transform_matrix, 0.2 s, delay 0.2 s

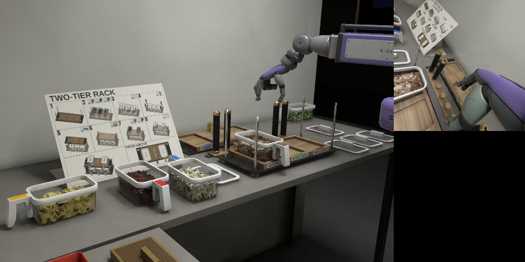R 462 429 1007, -6 3 -100, 59 81 -1, 68, tips 15 6 122, 24 89 123, 7 89 123, -9 32 78, -18 32 70. Base. Camera -870 999 1274, 94 -21 -27, -21 -98 0
matrix: -0.804 0.593 -0.056 0.462 0.592 0.805 0.031 0.429 0.063 -0.008 -0.998 1.007; gripper: 0.068; thumb: 0.015 0.006 0.122; index: 0.024 0.089 0.123; middle: 0.007 0.089 0.123; ring: -0.009 0.032 0.078; little: -0.018 0.032 0.070
base: 0.000 0.000 0.000

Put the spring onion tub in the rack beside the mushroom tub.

matrix: -0.590 0.806 -0.046 0.518 0.804 0.591 0.058 0.387 0.074 -0.003 -0.997 1.006; gripper: 0.069; thumb: 0.015 0.005 0.122; little: -0.018 0.033 0.070
